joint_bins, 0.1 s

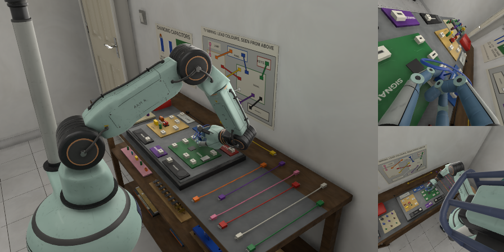R joints 8 57 95 65 76 -84, 474 152 69, -14 91 -40, 92 27 28, 12, tips 0 -9 148, -17 -10 105, -8 11 147. Torso joints 320. Base. Camera -118 -802 758, 43 76 -49, 84 -53 -8

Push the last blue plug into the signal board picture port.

128 128 129 129 127 127 0 128 128 128 128 128 128 128 128 128 128 128 128 128
